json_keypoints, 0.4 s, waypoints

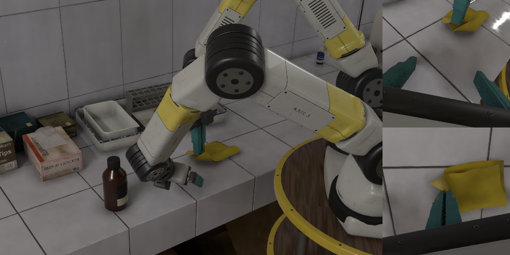R 511 -138 41, -4 -5 -100, -53 -84 7, 3. L 542 2 31, -13 -75 -65, -98 18 0, 107. Camera 313 1186 841, 14 -87 -48, -98 -17 2
{"right": {"points": [516.4, -131.3, 160.4, 517.5, -128.2, 39.9, 505.3, -147.6, 41.5]}, "left": {"points": [558.2, 92.3, 108.8, 479.6, 13.7, 30.7, 605.1, -8.9, 31.1]}}

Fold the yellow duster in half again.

{"right": {"points": [512.3, -136.2, 168.8, 515.8, -130.6, 48.3, 501.4, -152.2, 49.7]}}
